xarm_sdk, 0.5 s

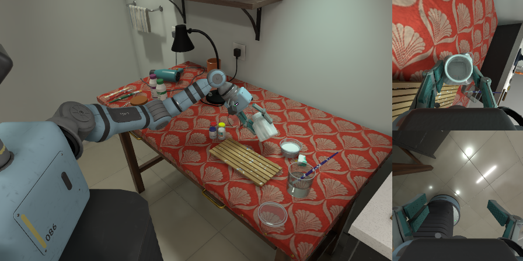R 553 -212 67, 0 0 -100, 0 -100 0, 120. L 554 487 96, 68 -18 -71, 69 -20 70, 57. Camera 417 -304 651, -10 80 -59, 99 7 -7
right.set_servo_cartesian([552.7, -211.6, 66.8, 180.0, 0.1, 0.0])
right.set_gripper_position(850)
left.set_servo_cartesian([553.6, 486.7, 95.7, 135.5, -0.5, 74.4])
left.set_gripper_position(404)

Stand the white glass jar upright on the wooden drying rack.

right.set_servo_cartesian([552.6, -211.9, 66.9, 180.0, 0.0, 0.0])
left.set_servo_cartesian([536.9, 461.8, 105.2, 143.2, -18.0, 48.5])
left.set_gripper_position(319)
